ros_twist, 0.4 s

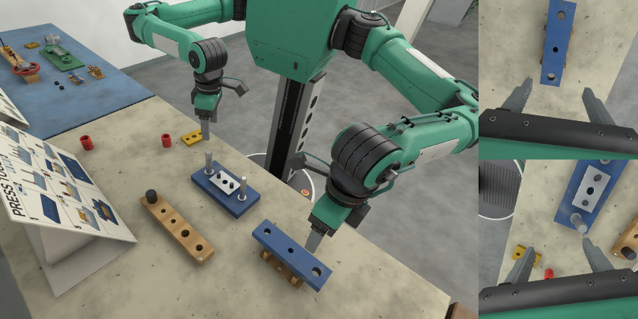R 554 33 165, 1 0 -100, 89 46 1, 75. L 665 438 178, 1 0 -100, -100 10 -1, 80. Camera 997 453 631, -59 -41 -70, -61 79 6

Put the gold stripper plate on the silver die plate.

right_twist: {linear: {x: -0.071, y: -0.146, z: -0.004}, angular: {x: -0.01, y: -0.01, z: 0.72}}
right_gripper: {position: 0.072}
left_twist: {linear: {x: 0.000, y: 0.000, z: 0.000}, angular: {x: 0.00, y: 0.00, z: 0.00}}
left_gripper: {position: 0.080}
